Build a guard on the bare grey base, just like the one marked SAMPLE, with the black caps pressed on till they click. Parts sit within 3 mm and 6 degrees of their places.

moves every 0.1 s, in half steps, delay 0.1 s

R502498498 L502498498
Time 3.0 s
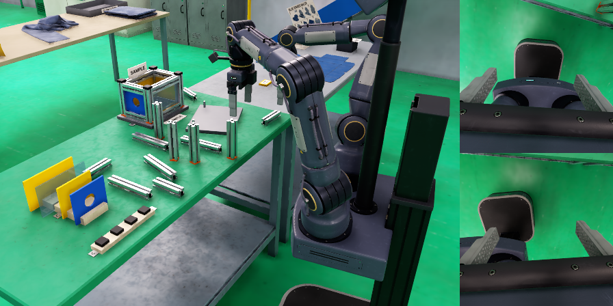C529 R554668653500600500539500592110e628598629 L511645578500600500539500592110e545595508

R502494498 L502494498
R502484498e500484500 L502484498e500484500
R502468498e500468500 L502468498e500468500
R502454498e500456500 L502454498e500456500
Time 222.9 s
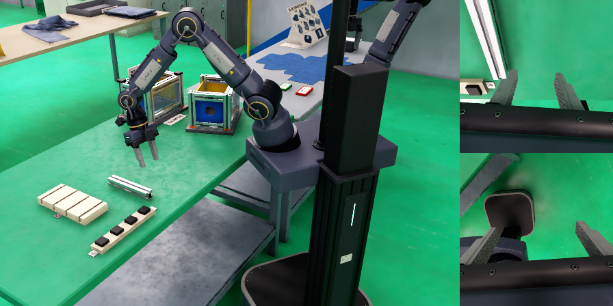C529 R618639711500600500592500539110e655569643 L432704591522597485560499580052e470588604

L464530437498492502500
L479528462500496500500
L490518481
hold
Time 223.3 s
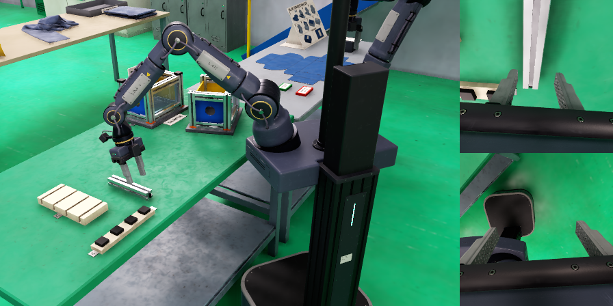C529 R618639711500600500592500539110e655569643 L423711577523596486553499585052e462598600

hold
hold
hold
hold
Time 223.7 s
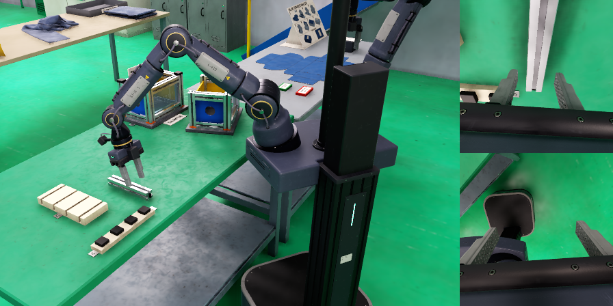C529 R618639711500600500592500539110e655569643 L423712577522597486554500584052e462598600

L504496502
hold
L504498500
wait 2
L500512498
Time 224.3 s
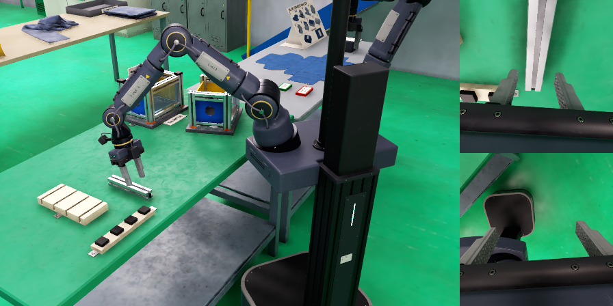C529 R618639711500600500592500539110e655569643 L423711577522597486554500584052e462597600

L500524498
L500536498
L500538500
L500534500500502502500
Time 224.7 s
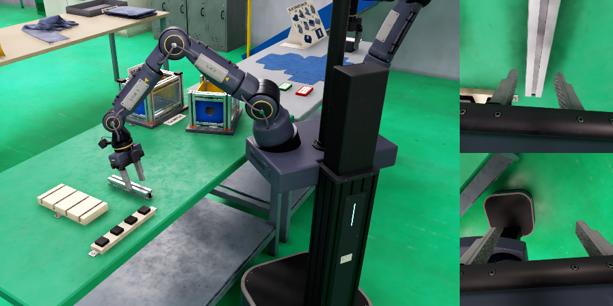C529 R618639711500600500592500539110e655569643 L423716577522597486553500585052e460600600

L500524500
hold
hold
hold
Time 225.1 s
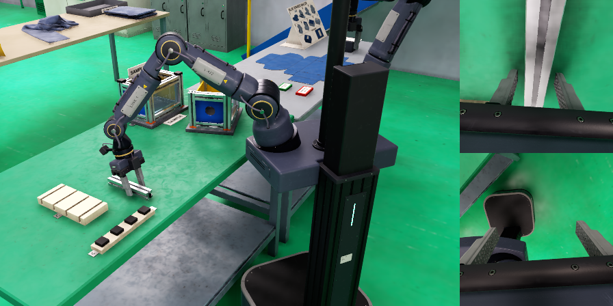C529 R618639711500600500592500539110e655569643 L423721577522597486554500584052e458604600

L504498498500500500468
hold
hold
hold
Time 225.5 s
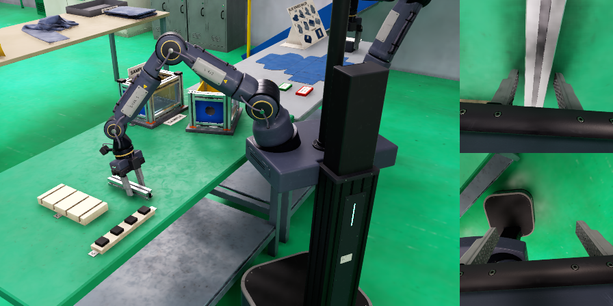C529 R618639711500600500592500539110e655569643 L423721577522597486554500584035e458604600

hold
hold
L502490502
L502476502
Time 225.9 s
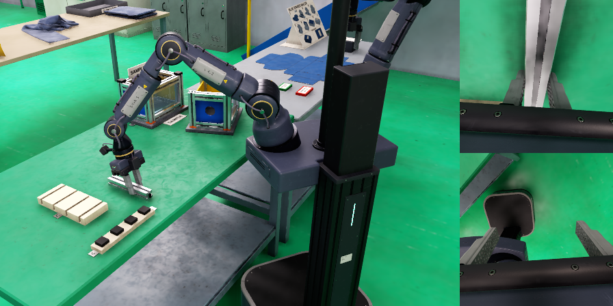C529 R618639711500600500592500539110e655569643 L423721577522597486554500584030e458604600

L505456512
L510442525500502500500
L514438543500506500500
L519446553500510500500
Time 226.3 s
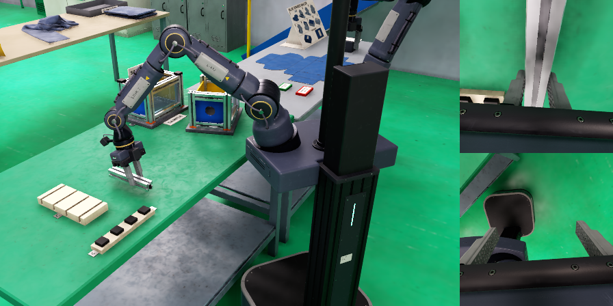C529 R618639711500600500592500539110e655569643 L424712581521597486555500583030e461598601

L516460551500510500500
L515472539500508500500
L510484523500506500500
L505492512
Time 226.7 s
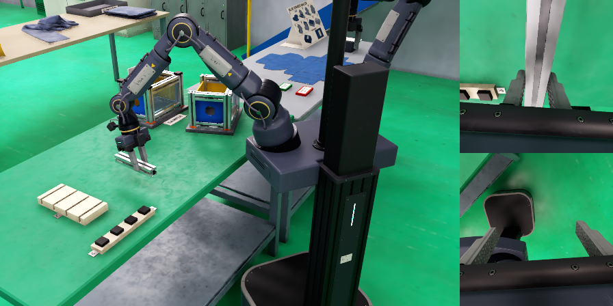C529 R618639711500600500592500539110e655569643 L427705590521597484560500580030e467591604

L502496502
hold
hold
hold
L508490517500506500500
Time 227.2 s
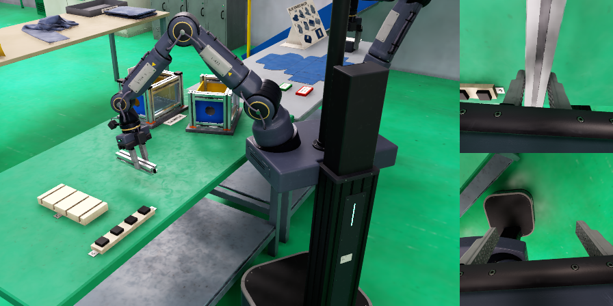C529 R618639711500600500592500539110e655569643 L427705591520597484561500579030e468590605

L513480537500510500500
L522472564500518500500
L527466582502522500500
L532464596502524500500
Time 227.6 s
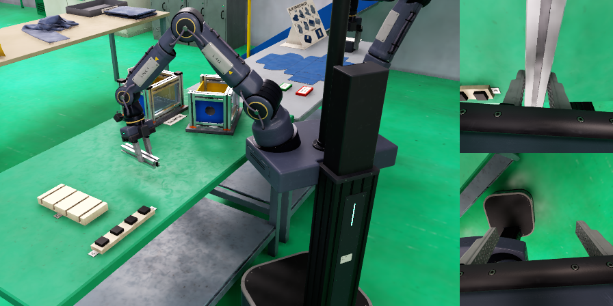C529 R618639711500600500592500539110e655569643 L430701600519597482568500573030e471587607

L533464600500526500500
L533464600500526500500
L533464600500526500500
L533464600500526500500
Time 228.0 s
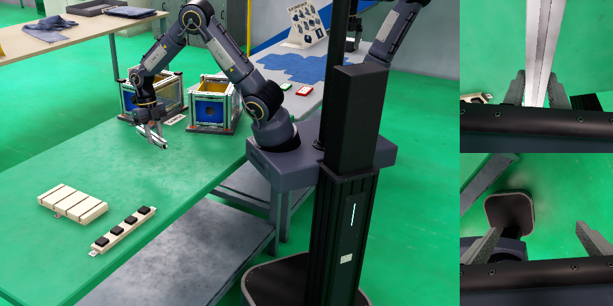C529 R618639711500600500592500539110e655569643 L436694621515597479580500560030e477582611

L533466600502526500500
L533464602502526500500
L533464600500526500500
L533466598500526500500
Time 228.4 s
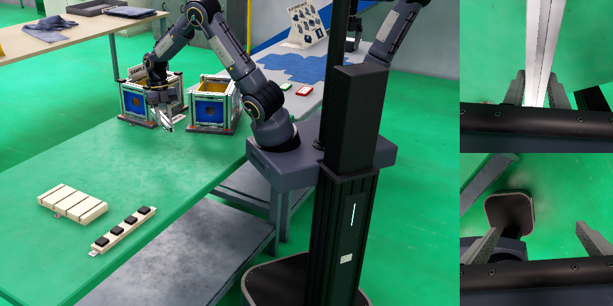C529 R618639711500600500592500539110e655569643 L444686644511597476591500542030e483580618

L533466602502526500500
L533464602502526500500
L533464600500526500500
L533464602500528500500
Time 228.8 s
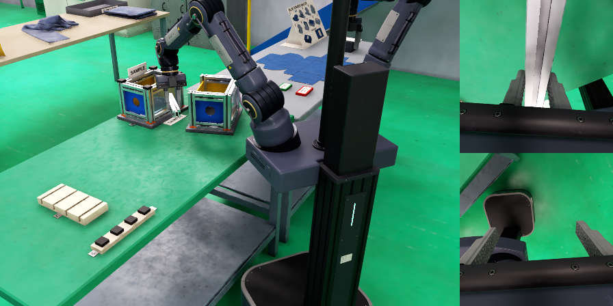C529 R618639711500600500592500539110e655569643 L450679665506597475597500524030e485581626

L531466602500528500500
L531466600500526500500
L531466600502526500500
L533466600502526500500
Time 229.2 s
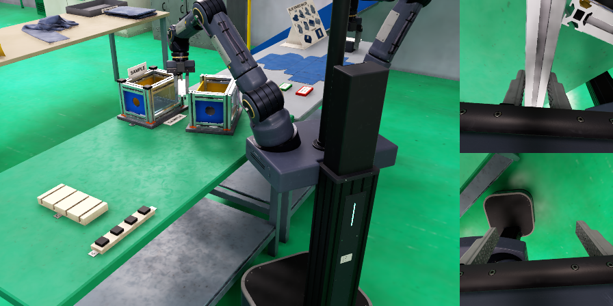C529 R618639711500600500592500539110e655569643 L456673684502596474600500507030e486583634

L533466602502526500500
L533472602500524502500
L533480602500522500500
L530500596500518500500
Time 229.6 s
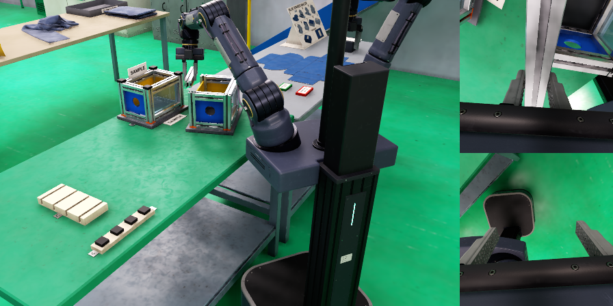C529 R618639711500600500592500539110e655569643 L462667705497596474599500489030e489590647

L525522580502510500500
L516536549502506500500
L508536519
L500524502
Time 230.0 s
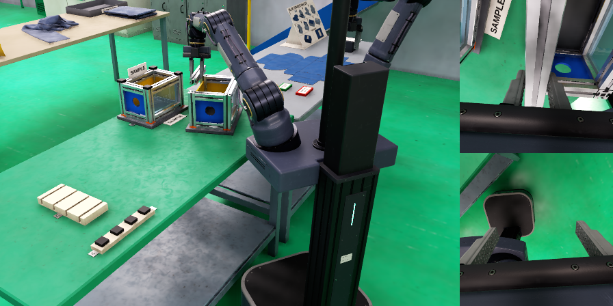C529 R618639711500600500592500539110e655569643 L467672719495596474598500482030e493601660

hold
hold
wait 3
L500498496
hold
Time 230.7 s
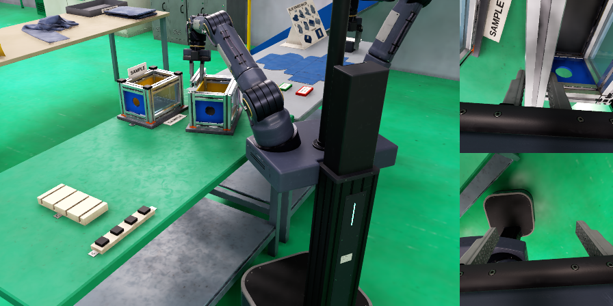C529 R618639711500600500592500539110e655569642 L466674720496597474598500482030e492602661

L500498496
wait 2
L498502500506500499500
L498506502510500499500
L498512500
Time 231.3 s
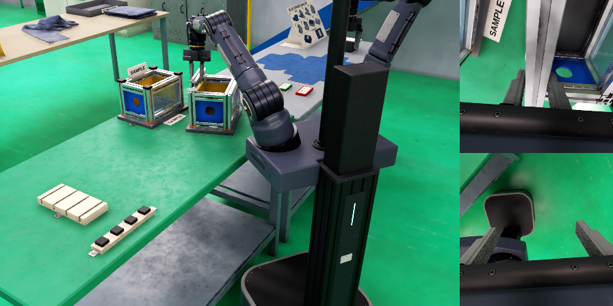C529 R618639711500600500592500539110e655569643 L466675720496597476598500482030e492601660

L500514498
L502512496
L501506494
L499506494
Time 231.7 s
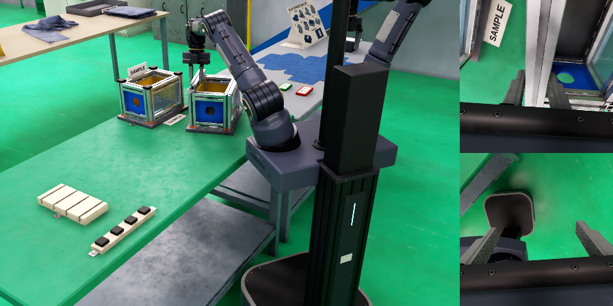C529 R618639711500600500592500539110e655569643 L466678720496598478598500482030e491601659

L500510496
L500514498496500500500
L502514500492500501500
L502516500
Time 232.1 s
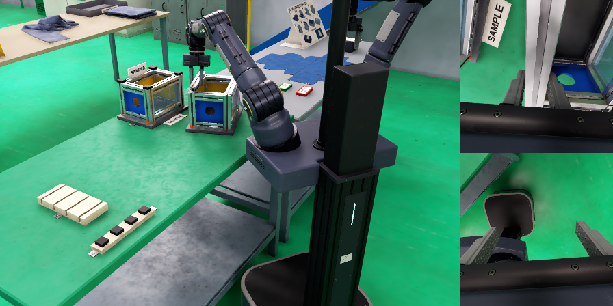C529 R618639711500600500592500539110e655569643 L466680719496597477598500482030e491602660

L500520500498500502500
L500518498
L500514498
L500508498
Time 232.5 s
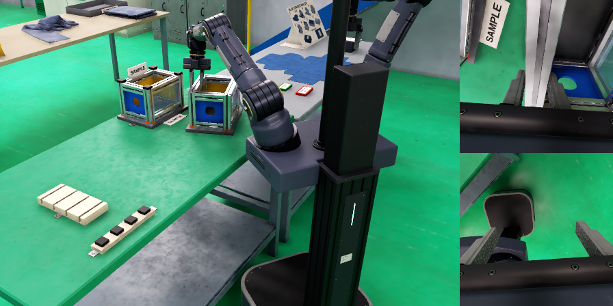C529 R618639711500600500592500539110e655569643 L466684720495597475598500482030e491605662

hold
hold
L500502498500500500515
hold
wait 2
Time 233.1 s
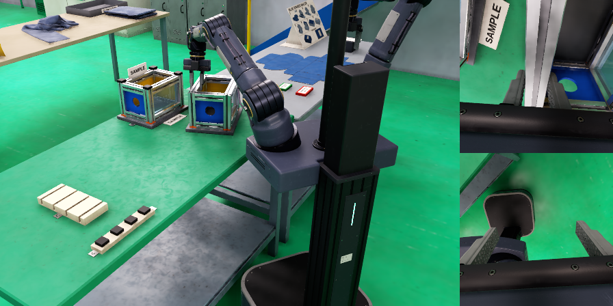C529 R618639711500600500592500539110e655569643 L466685720495597475598500482030e491605663

hold
hold
hold
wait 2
L502478496
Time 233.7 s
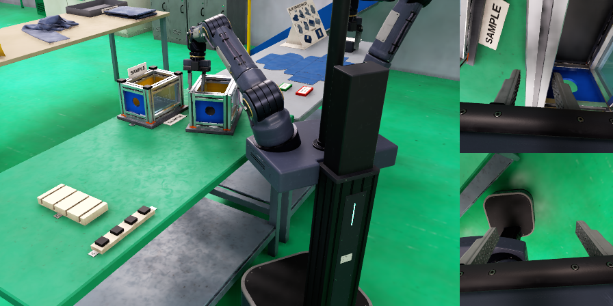C529 R618639711500600500592500539110e655569643 L466685720495597475598500482045e491605663

L499454494500500500505
L496440480
L490442459500498500500
L481464425500494500500
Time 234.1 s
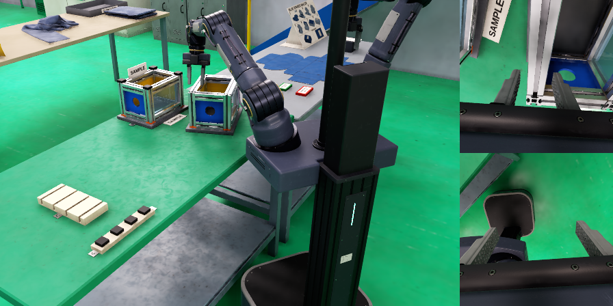C529 R618639711500600500592500539110e655569643 L465677717495597475598500482045e492602660

L475490400502492500500
L472510388502488498500
L472516388504484498500
L472518390504482500500
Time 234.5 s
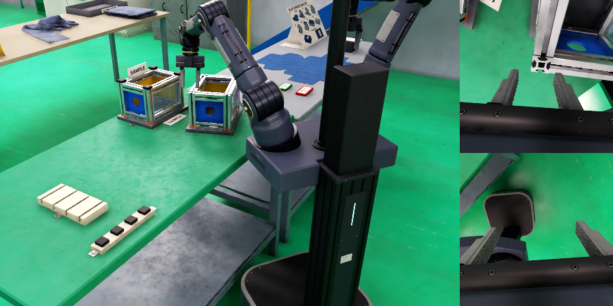C529 R618639711500600500592500539110e655569643 L460675697497597476599500489050e489589646

L472518390504480500500
L472518388504480500500
L472518388504480500500
L472518388504480500500
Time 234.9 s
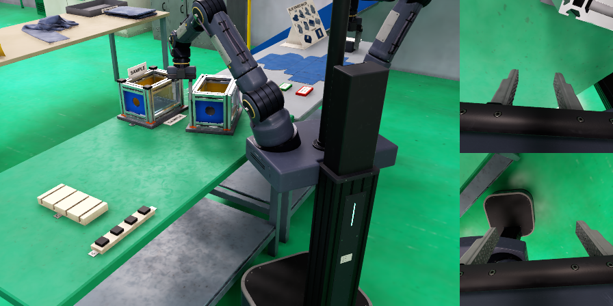C529 R618639711500600500592500539110e655569643 L454679675500598479600500503050e486582630

L474518390504480500500
L474520388504480500500
L472520388504480502500
L472518390504480502500
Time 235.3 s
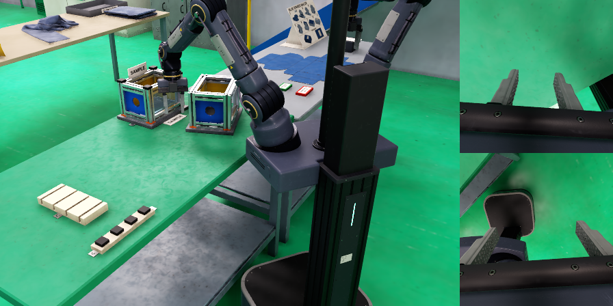C529 R618639711500600500592500539110e655569643 L449684652503598482599500517050e486577617

L472518388504480502500
L472518390504480502500
L474518390504480502500
L475518392504480502500
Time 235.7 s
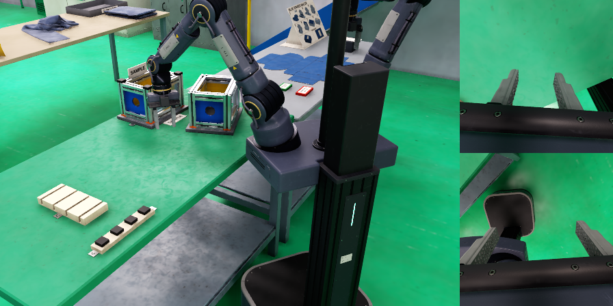C529 R618639711500600500592500539110e655569643 L443688629505599486595500531050e487575607

L472518390502480502500
L472520388502480502500
L472520388504480502500
L472520388504480502500
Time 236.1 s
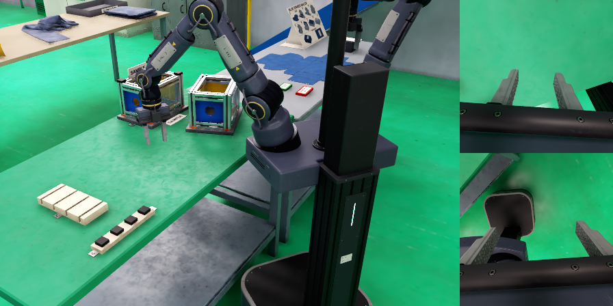C529 R618639711500600500592500539110e655569643 L437692607505599489589500545050e485576602

L472518390504482504500
L472518390502480504500
L472518388502480504500
L472520388502480504500
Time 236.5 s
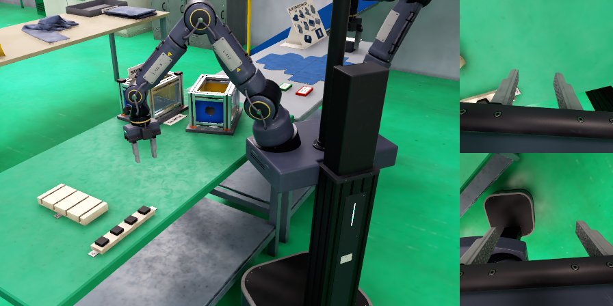C529 R618639711500600500592500539110e655569643 L431696584505600493582500557050e481579597

L470520388504480504500
L470518388504480504500
L472518390502480504500
L473518392502480504500
